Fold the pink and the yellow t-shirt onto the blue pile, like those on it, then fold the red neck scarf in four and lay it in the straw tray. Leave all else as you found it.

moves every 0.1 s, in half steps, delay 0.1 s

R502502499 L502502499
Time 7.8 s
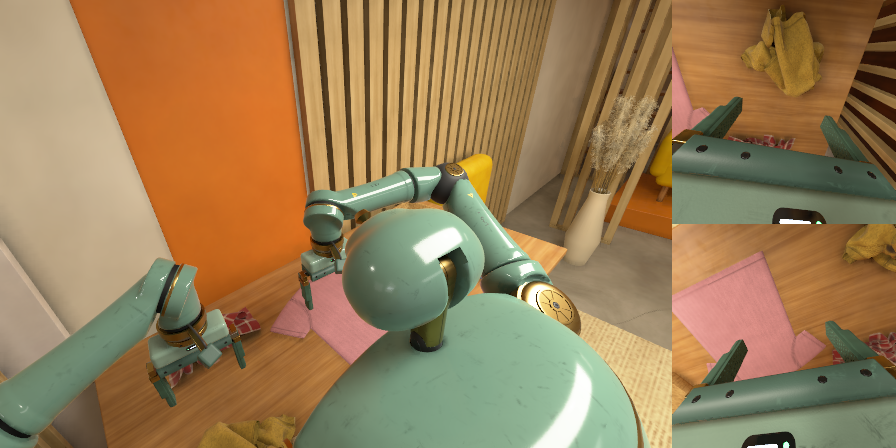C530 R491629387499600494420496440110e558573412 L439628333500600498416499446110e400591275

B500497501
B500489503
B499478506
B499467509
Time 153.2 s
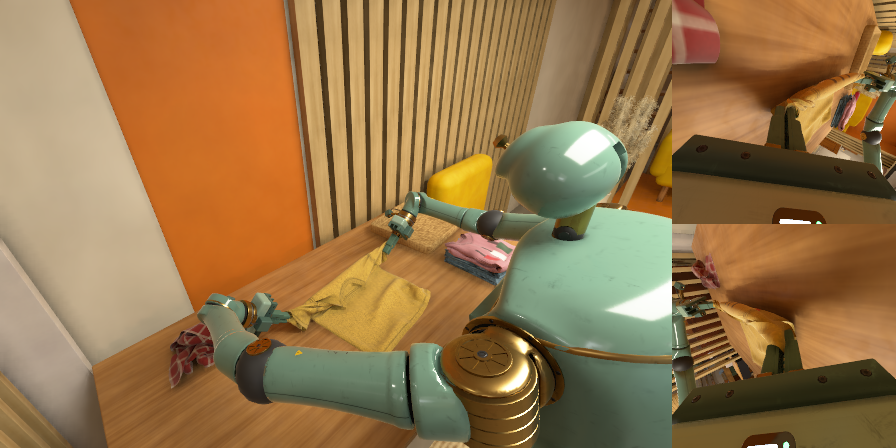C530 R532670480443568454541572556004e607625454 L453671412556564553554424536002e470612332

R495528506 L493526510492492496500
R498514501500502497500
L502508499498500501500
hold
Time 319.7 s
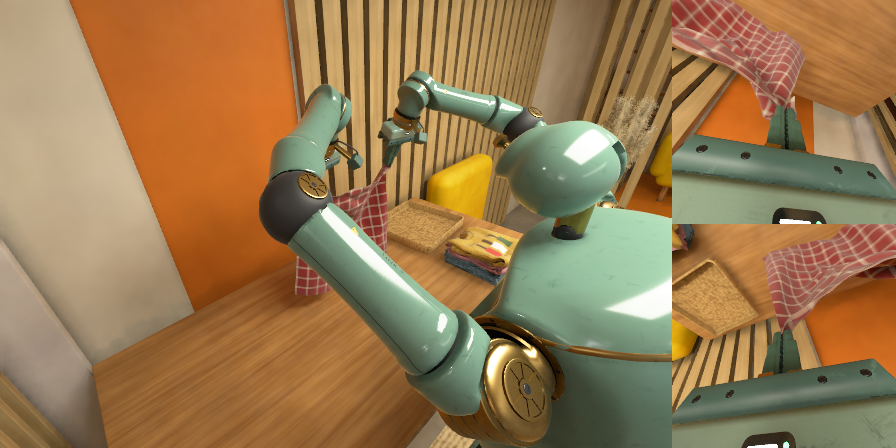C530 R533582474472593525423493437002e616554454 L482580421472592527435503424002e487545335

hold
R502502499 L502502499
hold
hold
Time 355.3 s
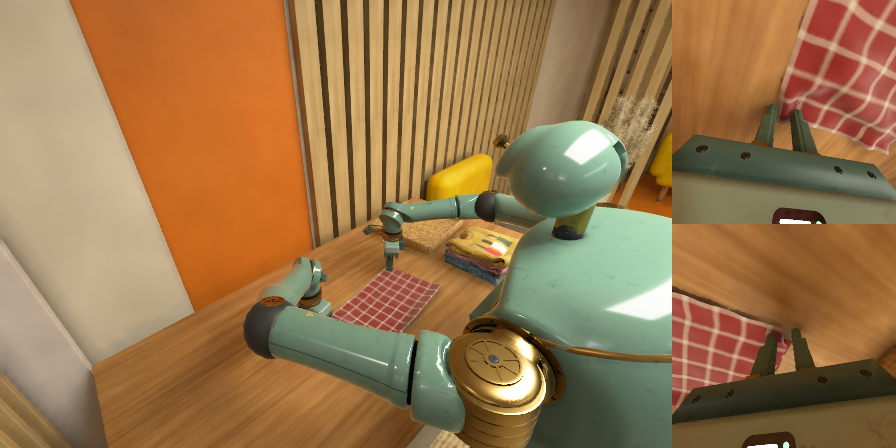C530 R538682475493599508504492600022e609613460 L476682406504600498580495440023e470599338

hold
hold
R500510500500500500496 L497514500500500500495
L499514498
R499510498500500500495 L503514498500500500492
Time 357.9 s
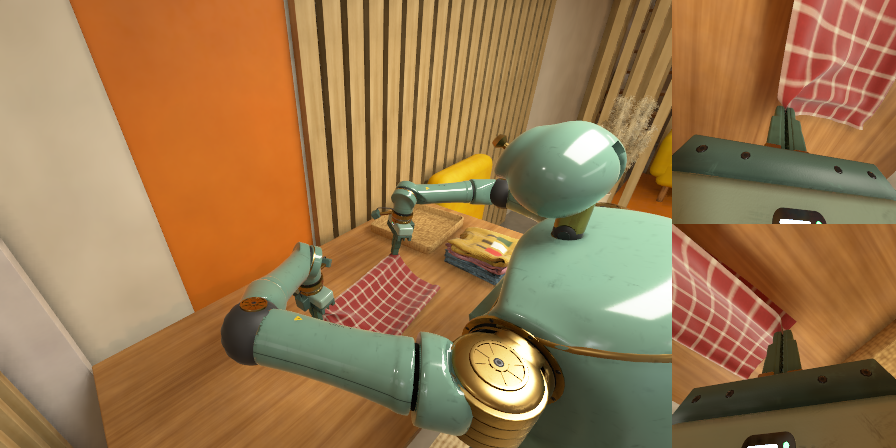C530 R541662471481598502476493597002e621604464 L479664404506599509574502433002e466589328

R501442502503474510500 L500444507509506499500
R501438504504474509500 L495442511509506499500
R499434506503474510500 L490440514510506500500
R499432506503474510500 L487434519510506500500
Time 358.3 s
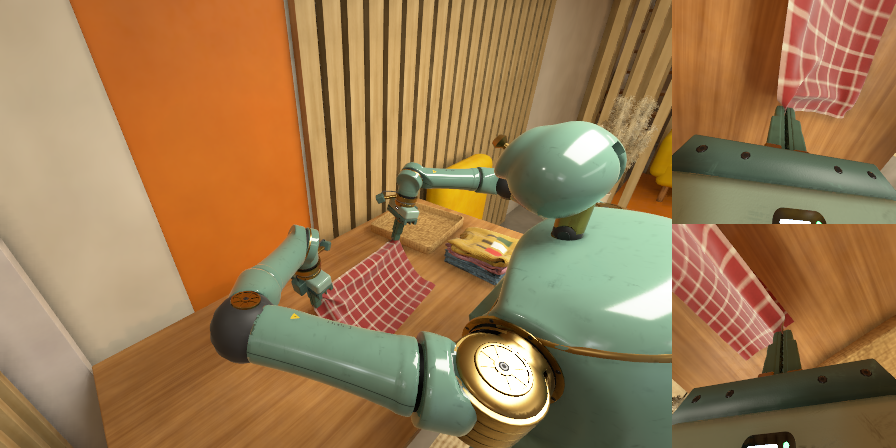C530 R541645472472596499456489589002e625596465 L479647407507598517571507430002e466581324

R502432506504476509500 L485432523508506501500
R499430508505476511500 L485430523508506501500
R496430508504474512500 L485432523510506500500
R493432507503474510500 L482432523510506500500
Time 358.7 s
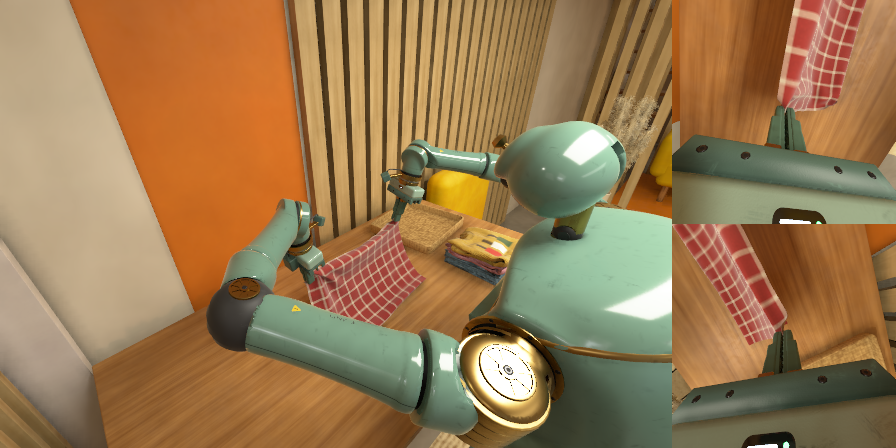C530 R541628474465594495441482578002e626588465 L475630412507597524567513427002e467575324

R494434509503476510500 L482432523510506500500
R494438509504486509500 L483436522510504500500
R493438510503496508500 L484438519507502500500
R488438511502498506500 L486440518506500501500
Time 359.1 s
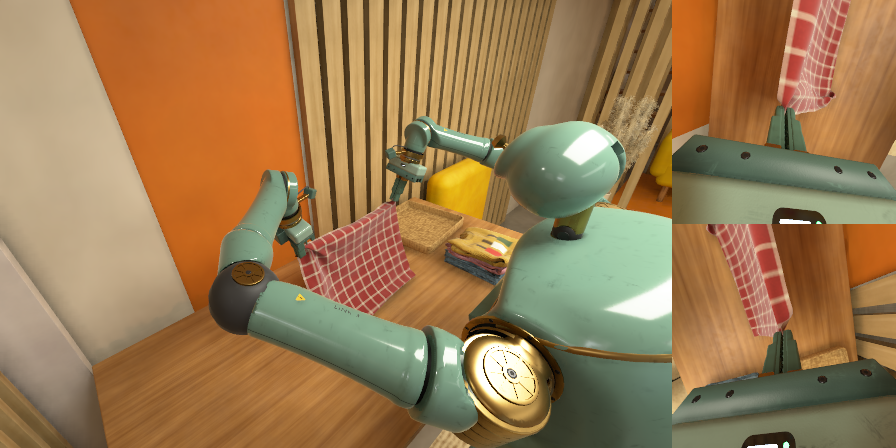C530 R539613476460591492432476569002e625582465 L472615416509595530565517426002e469570325

R485438513502500506500 L486442518507500503500
R484438516502500506500 L484438519507502503500
R484440519502500506500 L482436520506502501500
R482440523503500508500 L482438520506500501500
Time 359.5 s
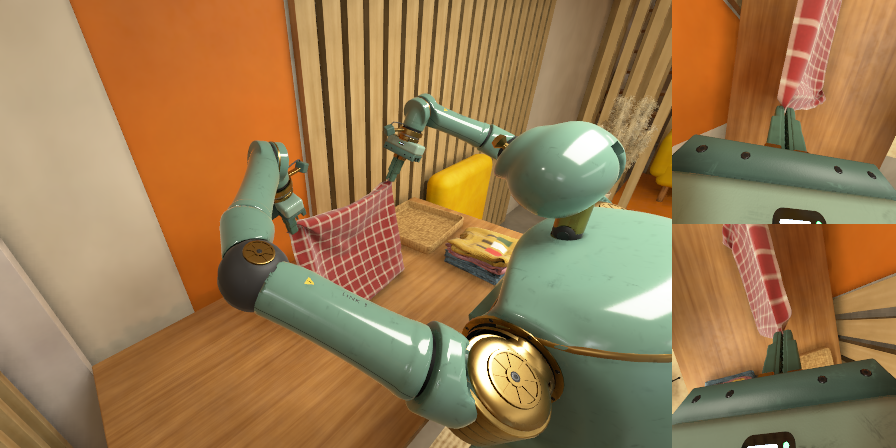C530 R535595479455589492432472568002e618571462 L468597421508594534564521426002e474562331

R480442524505500507500 L482442520507500503500
R479440525503500505500 L482444520508500501500
R479442525502498506500 L482446520508500501500
R487470516 L488470511
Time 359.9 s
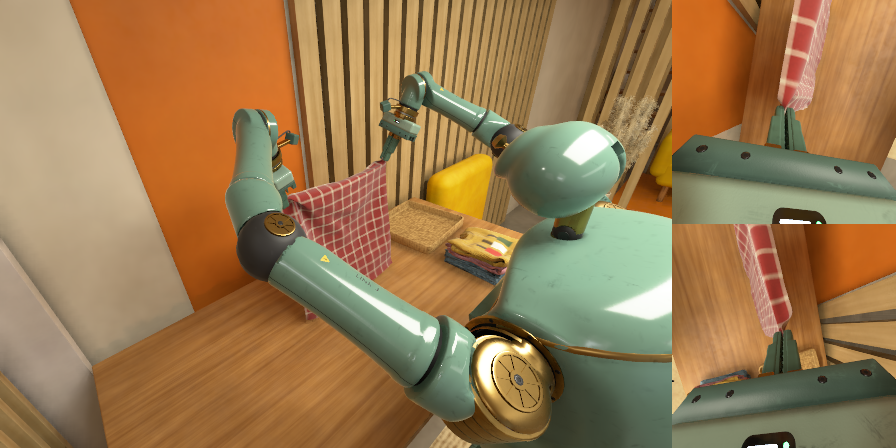C530 R530579485451587493433468567002e608561455 L463582426508592539563525427002e480556338

R496498505
R501508502
hold
hold
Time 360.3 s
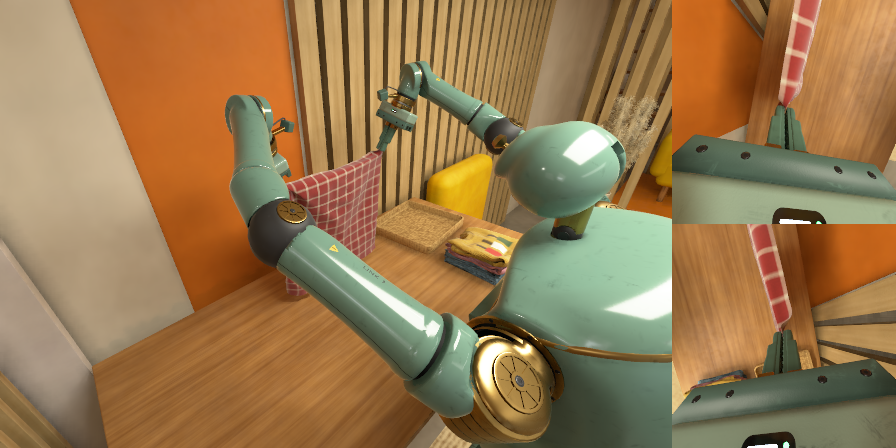C530 R529576487450586493434467567002e606560454 L462579427507591540563527427002e481556339

hold
hold
hold
hold
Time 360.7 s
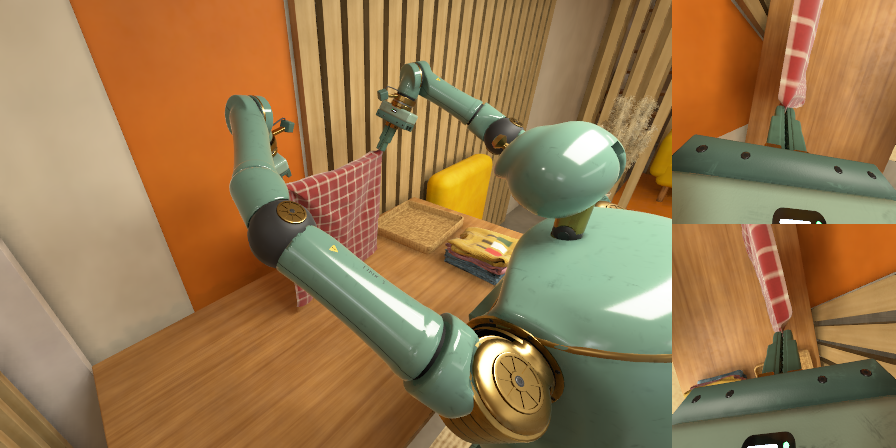C530 R529576487450586493434467567002e606560454 L462579427507591540563527427002e481556339

hold
hold
hold
hold
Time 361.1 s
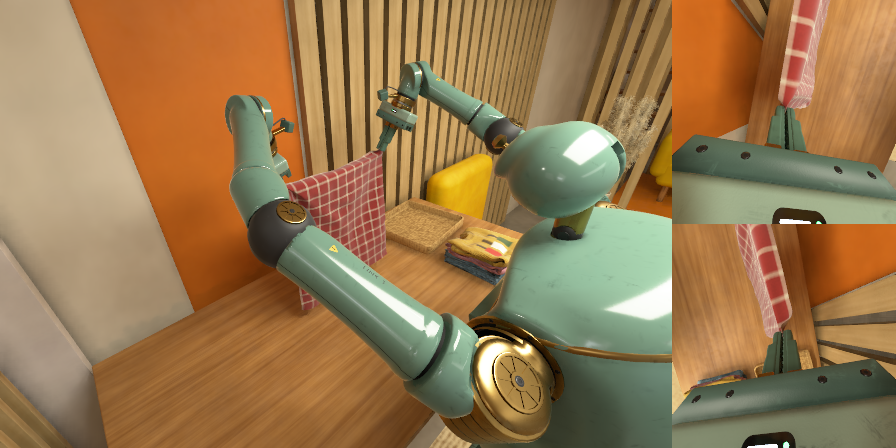C530 R529576487450586493434467567002e606560454 L462579427507591540563527427002e481556339

hold
hold
hold
hold
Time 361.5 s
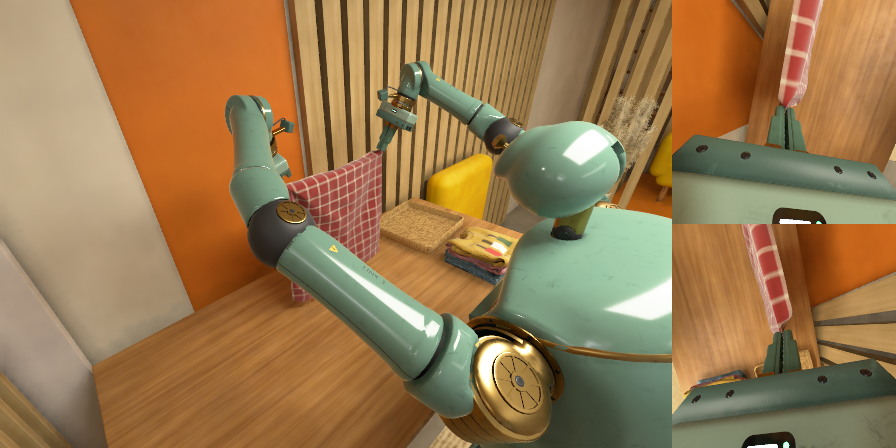C530 R529576487450586493434467567002e606560454 L462579427507591540563527427002e481556339

hold
hold
hold
hold
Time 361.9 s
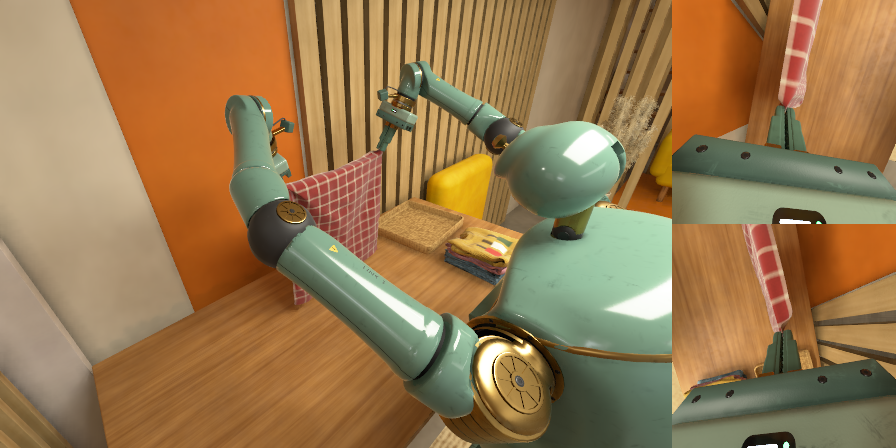C530 R529576487450586493434467567002e606560454 L462579427507591540563527427002e481556339

hold
hold
hold
hold
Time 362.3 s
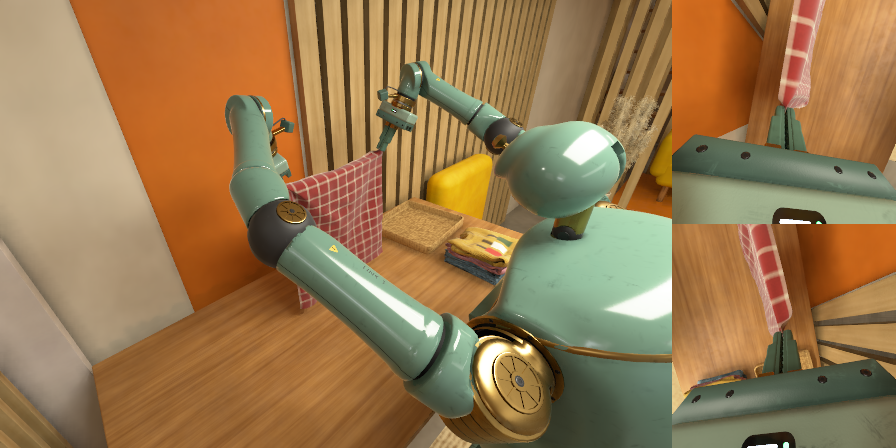C530 R529576487450586493434467567002e606560454 L462579427507591540563527427002e481556339

hold
hold
hold
hold
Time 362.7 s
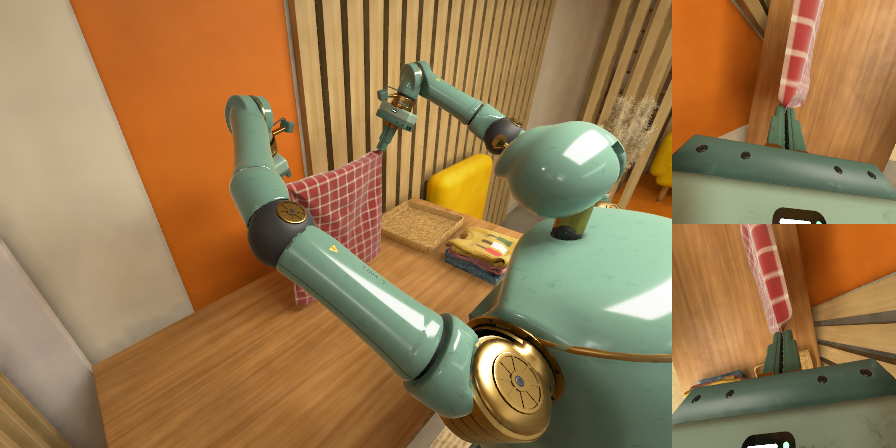C530 R529576487450586493434467567002e606560454 L462579427507591540563527427002e481556339

hold
hold
hold
hold
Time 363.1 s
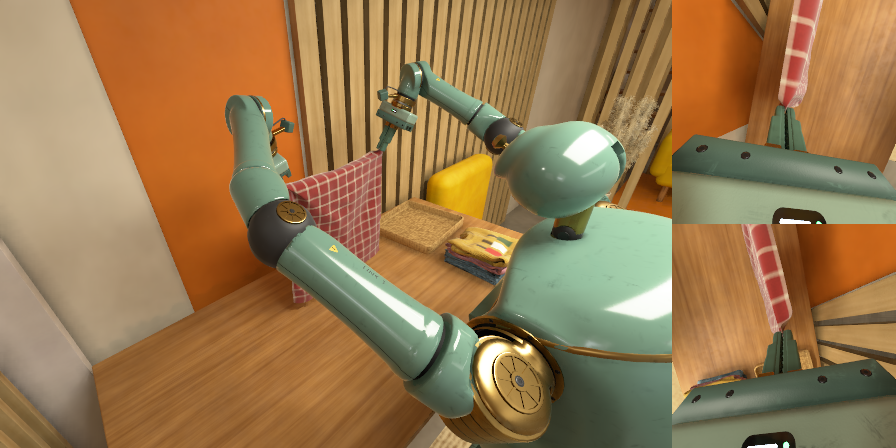C530 R529576487450586493434467567002e606560454 L462579427507591540563527427002e481556339

hold
hold
hold
hold
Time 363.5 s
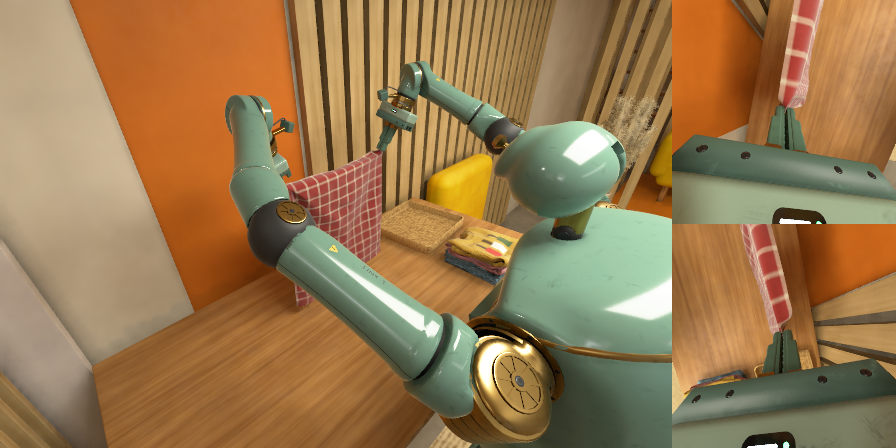C530 R529576487450586493434467567002e606560454 L462579427507591540563527427002e481556339

hold
hold
R504512495 L504512495
R521526475502500499500 L521526475497500500500
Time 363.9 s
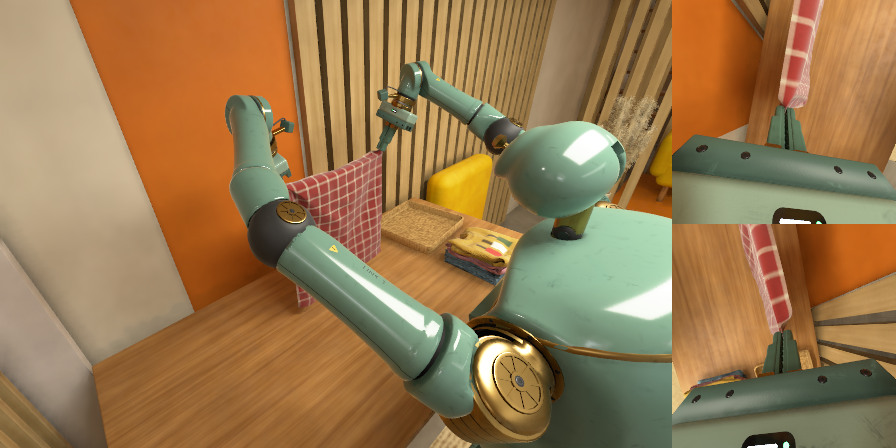C530 R529577487450586493434467567002e607561454 L463579427507591540563527427002e480556338

R542542453501502494500e573540537 L542542453496500501500
R555550439498502494500e578542533 L556548441493500500500
R555554436498500494500e575540526 L558550437492500499500
R557558435496500491500 L557554435493500497500
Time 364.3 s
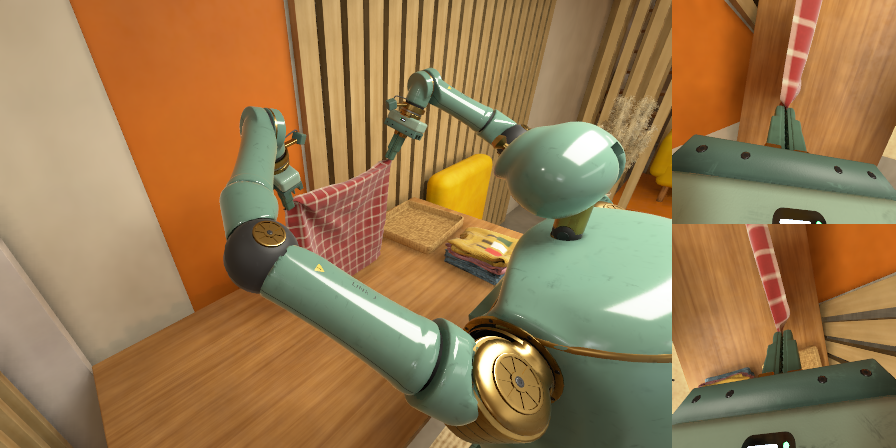C530 R537583478452588495434468568002e620567460 L470585419506593537564525427002e475557327

R557560435495500489500 L557560432492500496500
R556562433495500489500 L557562432489500495500
R559564434496500488500 L559560434489500495500
R558562440496500488500 L555558436489500495500
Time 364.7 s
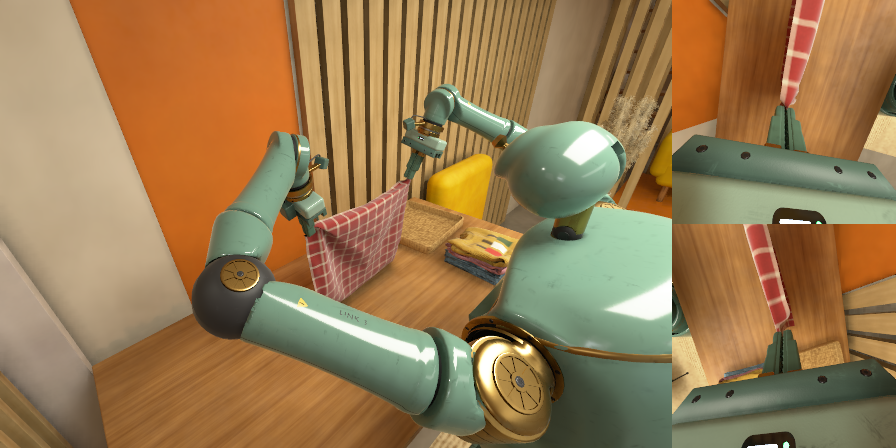C530 R551596462459591493432474569002e636576464 L484598403508595531564519426002e469563312

R554558442495500489500 L552554439489500495500e493512466
R549552445495500489500 L548550444491500494500e496508471
R545546449496500488500 L545546449491500494500
R544546452497500490500 L543546450490500497500
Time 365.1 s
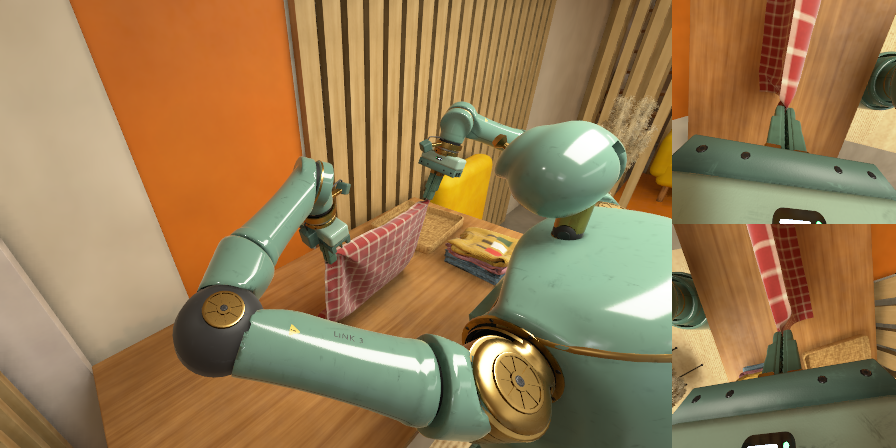C530 R561605452465593492431480569002e643580464 L494606391510596526565513425002e468565306

R542546453497500490500 L541546451490500497500
R539542455497500490500 L541542454490500497500
R537540459497500490500 L538540456490500497500
R535538460497500490500 L534538461492500499500
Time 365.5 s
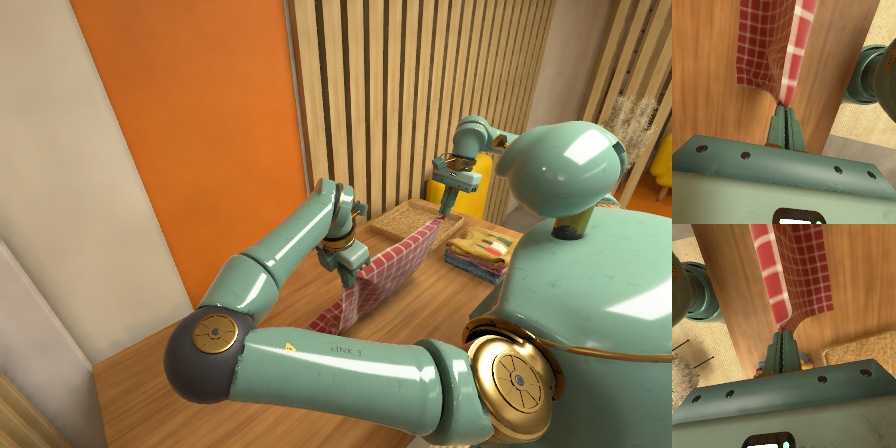C530 R571613441472596491430486570002e648583463 L503614381513597520566507425002e467568301

R534536461496500491500 L532536465492500499500
R531532464496500491500 L531534468490500497500
R527528469499500491500 L528530473492500496500
R516520481 L516520484
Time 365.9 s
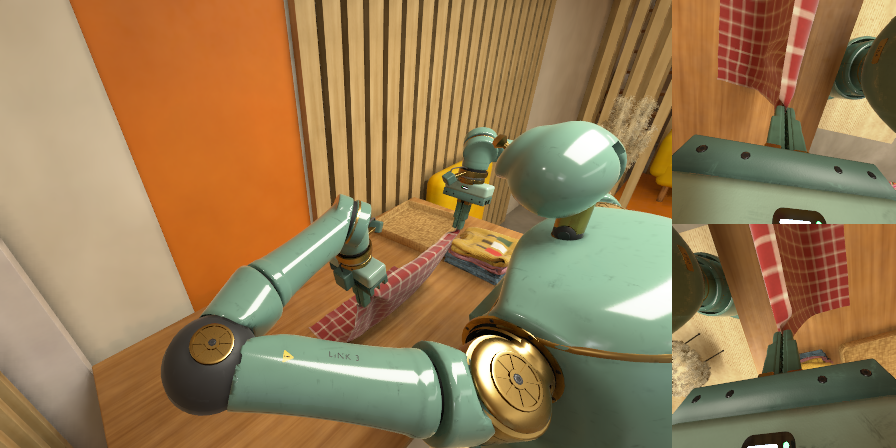C530 R579619432480597489429493570002e651585462 L512621372514598513566500425002e467570300

R505512494499500498500
R502510499
hold
hold
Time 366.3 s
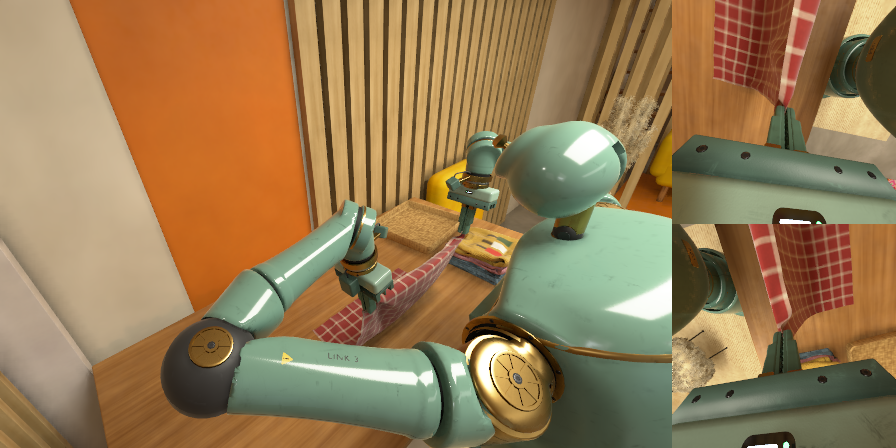C530 R580620431481598489429495570002e651586462 L513622371515598512566499425002e467570300

hold
hold
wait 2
R498528501 L498528501
R496548505498500501500 L497548502502500499500
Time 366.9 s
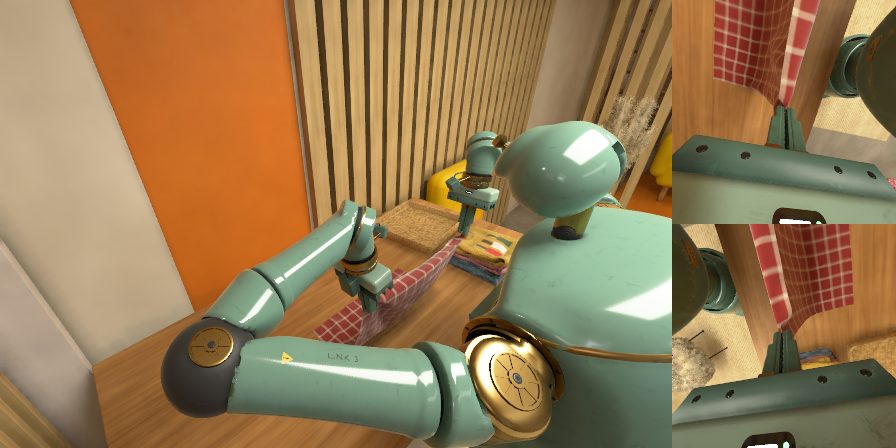C530 R580620431481598489429494570002e651586462 L513622371515598512566499425002e467570300

R494554509497500502500 L495556506
R494552512498500504500 L493554510503500498500
R490552517 L489552513
R485552520498500501500 L484550516503500498500
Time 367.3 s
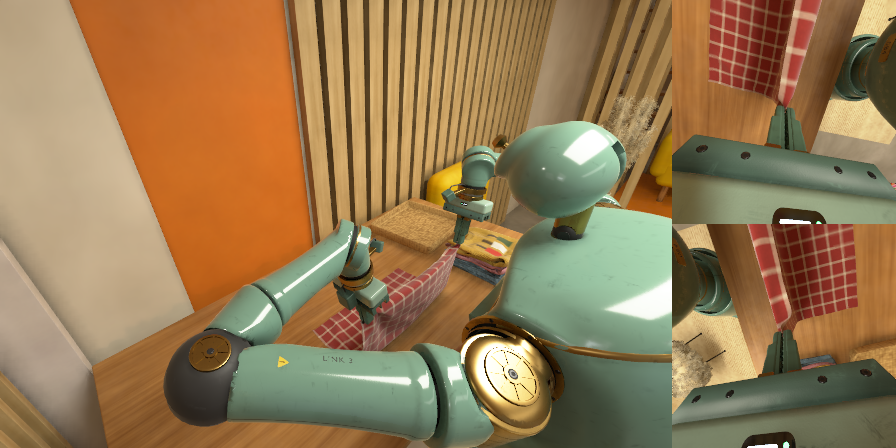C530 R579631433480597487429495570002e653590462 L511633373517598513566499425002e465575301

R479552525496500501500 L480550524500500497500e495516511
R473552531492500499500 L478548528499500496500e497512517
R467552540492502499500 L473546534499500496500
R462552547492502499500 L466546539499500496500
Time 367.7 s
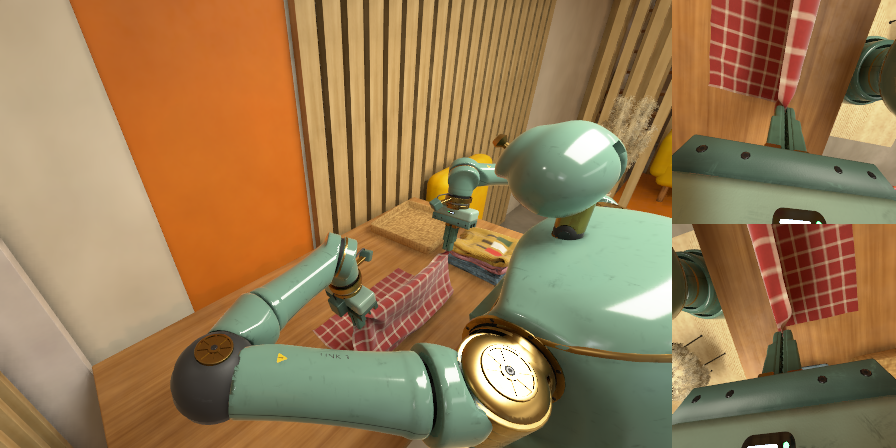C530 R572641440480596481429499571002e650596463 L506643380520597513566497425002e464580305

R459552549492500499500 L466546539498500494500
R459552549492500499500 L466544539499500496500
R462552544490500497500 L468546538499500496500
R466552541489500495500 L468548535499500496500
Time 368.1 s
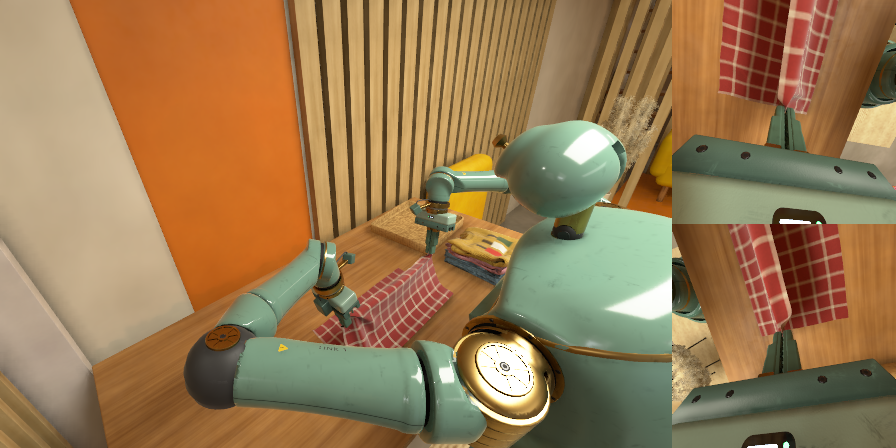C530 R563651451483595473429507570002e641600465 L498651388524596511565492425002e464585312

R467552540491502494500 L470550534498500497500
R469552536491502494500 L473552531497498495500
R472552532490500497500 L474552529497498495500
R473552531490500497500 L472552527498500497500
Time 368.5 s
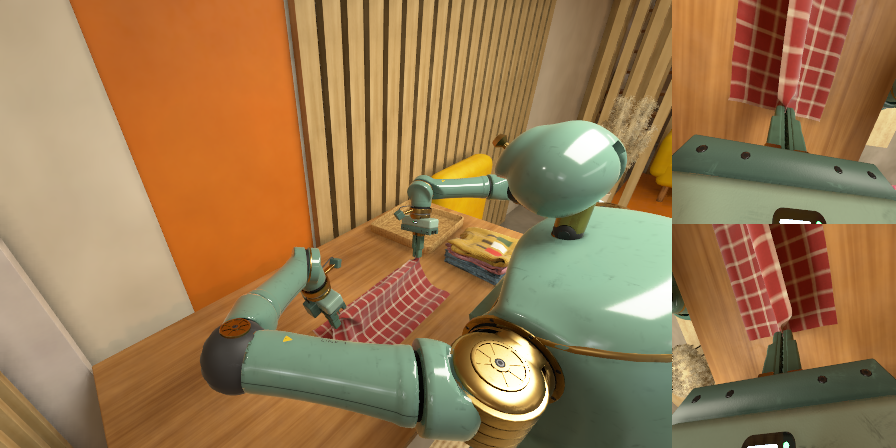C530 R557660458487593467430515570002e633603465 L492660395528596509565488425002e464589317

R475554530492500496500 L476552525498500497500
R475554527494502495500 L477548523497500495500
R479554525494502495500 L479546522497500495500
R482550523493500497500 L482542520496500498500
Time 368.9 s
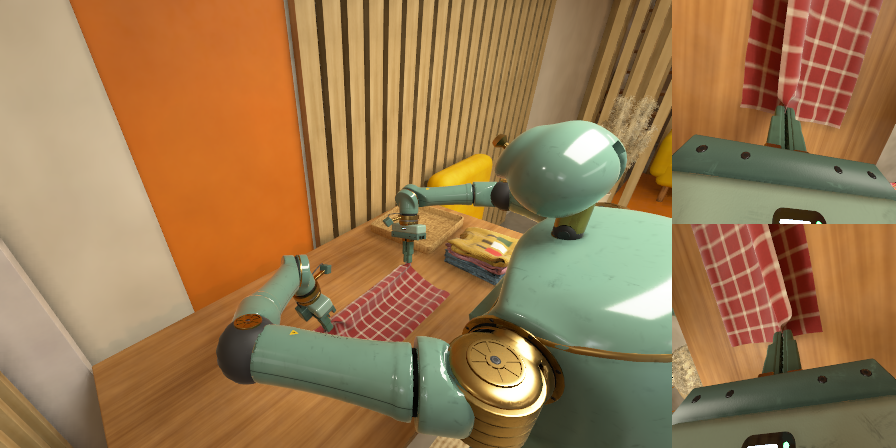C530 R551671465490591460432523569002e619608463 L486670401532595506564483426002e466596326

R489534513496500498500 L491530511497500500500
hold
hold
hold
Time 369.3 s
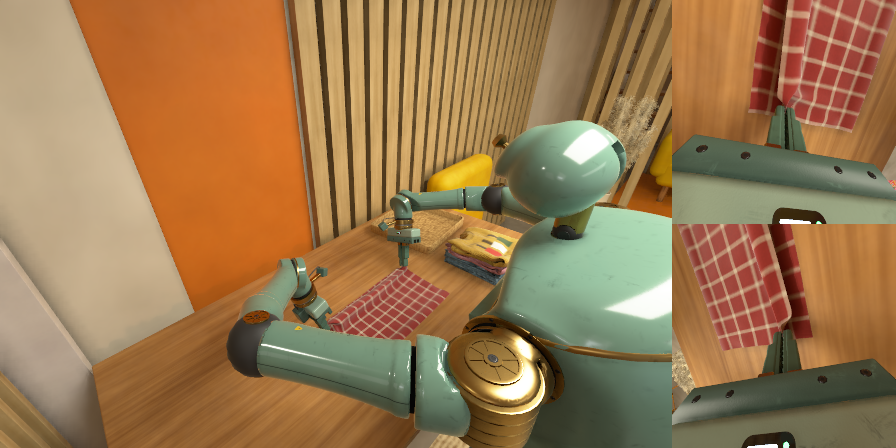C530 R550674466491590458432525569002e615609462 L485673403532595505564482426002e467598329

hold
R495520506 L495520506497500500500
R491530511499500498500 L490530510496500501500
R490532514499500496500 L491532511494500502500
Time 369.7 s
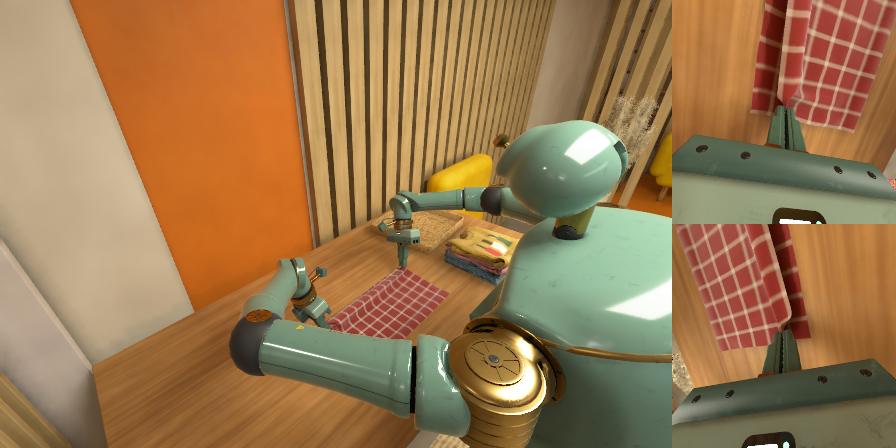C530 R549676467491590458432526569002e614610462 L484674403532595503564481426002e467598330

R491528511 L493528510
R494520509500498497500 L493522507497502502500
R497516507499498498514 L493516505495502503514
R497512507500500500508 L496510505496500501507
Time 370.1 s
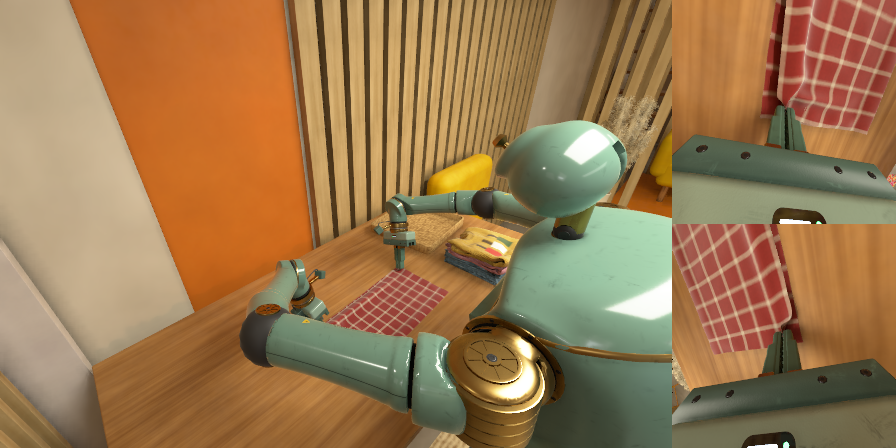C530 R547680470494590457432528568002e607611460 L482678406531595500564479426003e469600335

R498510504502500499511 L498508504500500500503
R497504502503500500500 L500504503
R498498504504500502507 L498500501500498500503
R500484507510494507500 L497486502501494504500
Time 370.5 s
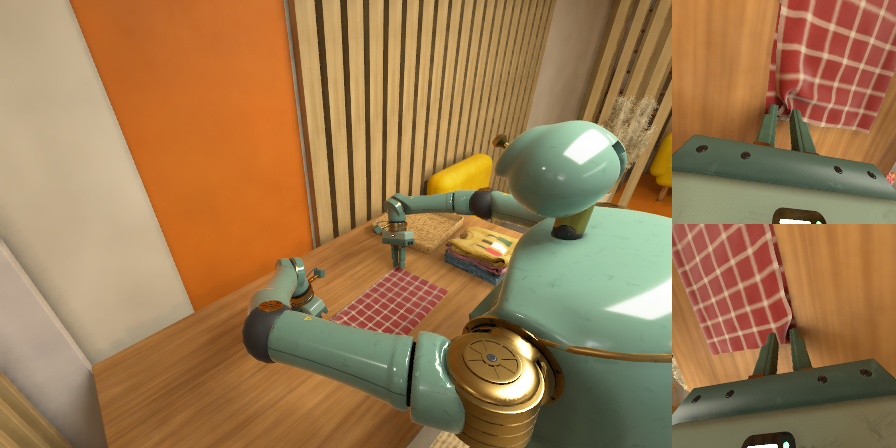C530 R546679471494590458432527568021e606611459 L481678406531595499564478426021e470600337

R500470507516488513503 L495472503500490507503
R499460506519486513500 L494464502500488510500
R500458503518486512500 L494466502500488510500
R499468498516482508500 L496480501497484507500
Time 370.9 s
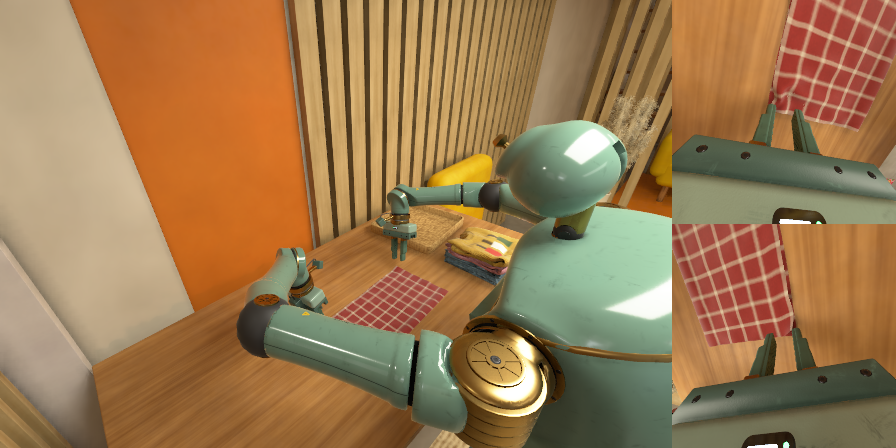C530 R546671473489594469424512564024e613606462 L480670407525597501571483432024e469595335

R499482488513476505500 L500494500496478505504
R497488475512474504500 L501500502495476503500
R496488463511476505506 L501498502495476503500
R494488453511476505500 L503498500495476503500
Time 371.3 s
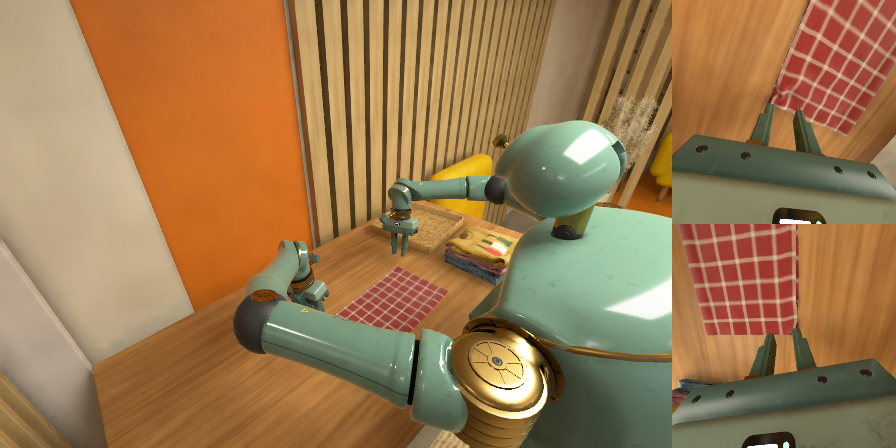C530 R545664469489597478413501549030e617601464 L479666408521598502583483447028e469592335

R493490441511476505497 L503500500495476503504
R491492435512476504500 L501502502498476504500
R487492430512476504500 L502504503496476505500
R485492427510476503500 L504504502495478503500
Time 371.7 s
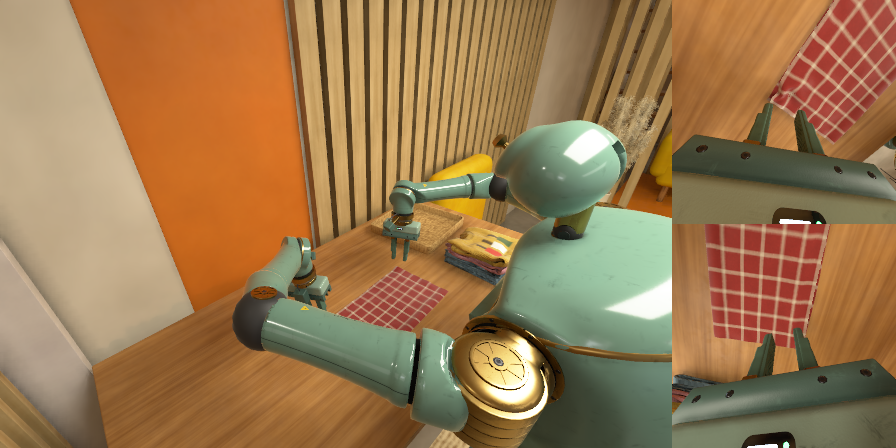C530 R543661457489598484406495533027e618599464 L479664408518598503591484462032e469591335

R484494423510474503500 L506504501495478503504
R483496421511474505500 L503504500495476503500
R481498421511476505505 L503506500495476503500e503492508
R481500421511476505500 L503506500496476505500
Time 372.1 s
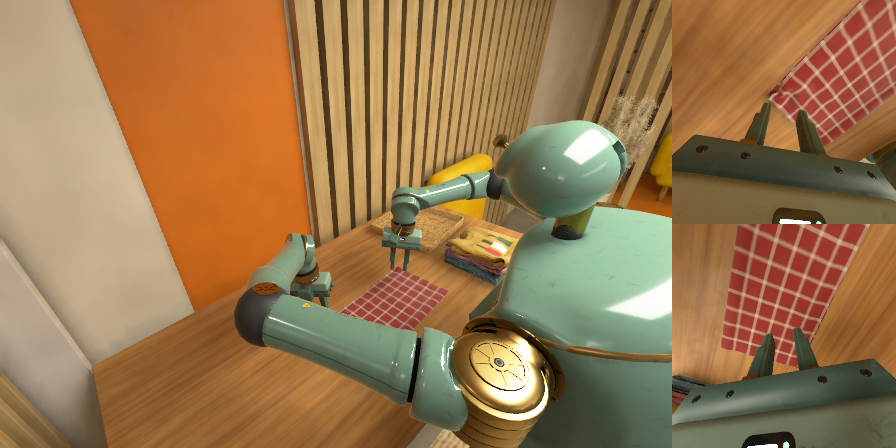C530 R539657438489599492401489511030e611597463 L479663409515599502597486482036e469589336

R479502422512476504500 L501506502498476504504
R477504426512474504500 L502508499497476502500
R477506433510474503500 L502510499495476503500
R474508435508474501500 L503510500495474503500
